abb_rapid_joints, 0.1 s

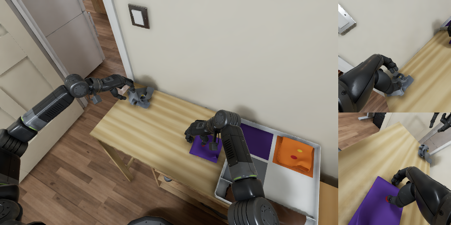R joints 65 10 -58 51 83 -77 -64, 558 -21 856, 0 -7 -100, -7 100 -7, 39, tips 15 20 124, 24 74 125, 6 74 125, -10 41 66, -22 39 59. L joints 44 61 -34 94 76 -46 -2, 572 333 992, 29 -20 -94, -88 34 -34, 33, tips 15 -23 124, 24 -71 125, 6 -71 125, -10 -40 66, -21 -39 59. Torso joints 312. Base. Camera 182 -123 1613, 50 31 -81, 47 -88 -5
T_ROB_R: MoveAbsJ [65.3,10.1,-58.2,51.1,83.1,-76.8,-64.2], vmax, fine, tool0;
T_ROB_R: g_MoveTo 38.9;
T_ROB_R: Set_thumb [14.5,20.0,124.3];
T_ROB_R: Set_index [24.0,74.0,125.3];
T_ROB_R: Set_middle [6.3,73.8,125.0];
T_ROB_R: Set_ring [-9.8,40.6,66.1];
T_ROB_R: Set_little [-21.6,38.7,59.2];
T_ROB_L: MoveAbsJ [44.1,60.9,-34.2,94.2,75.7,-46.0,-1.8], vmax, fine, tool0;
T_ROB_L: g_MoveTo 33.2;
T_ROB_L: Set_thumb [14.8,-22.6,124.5];
T_ROB_L: Set_index [23.5,-70.7,125.5];
T_ROB_L: Set_middle [6.5,-70.8,125.5];
T_ROB_L: Set_ring [-9.9,-40.0,65.7];
T_ROB_L: Set_little [-21.4,-38.7,59.3];
Set_torso [312.2];
Set_base [0.0,0.0,0.0];

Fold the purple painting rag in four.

T_ROB_R: MoveAbsJ [65.2,10.2,-58.2,51.3,83.1,-76.8,-64.2], vmax, fine, tool0;
T_ROB_R: g_MoveTo 37.4;
T_ROB_R: Set_thumb [14.6,22.9,124.3];
T_ROB_R: Set_index [23.9,71.6,125.3];
T_ROB_R: Set_middle [6.3,71.8,124.9];
T_ROB_R: Set_ring [-9.9,40.8,65.6];
T_ROB_R: Set_little [-21.4,38.7,59.1];
T_ROB_L: g_MoveTo 32.7;
T_ROB_L: Set_thumb [14.8,-22.7,124.4];
T_ROB_L: Set_ring [-9.9,-40.0,65.8];
T_ROB_L: Set_little [-20.9,-38.9,59.1];
